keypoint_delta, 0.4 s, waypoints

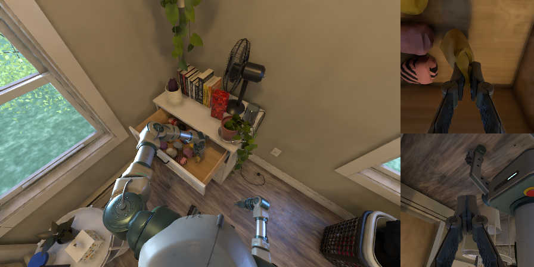R 243 1098 181, -43 89 13, 9 19 -98, 0. L -8 988 497, 0 100 -1, 78 0 -62, 7. Base. Head 25 55. Camera 1679, 0 82 57, 100 0 0

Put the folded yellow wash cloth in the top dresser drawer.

R500500500 L534574474495501504502500499 B500500500
